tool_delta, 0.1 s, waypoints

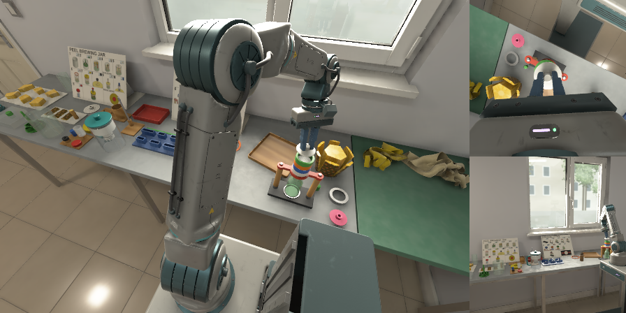R 228 451 442, 4 96 -28, -98 -1 -18, 16. Base. Head -72 49. Camera 734, 0 75 66, 100 0 0

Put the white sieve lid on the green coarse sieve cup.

R504496500500500501484 B499500500 E503500
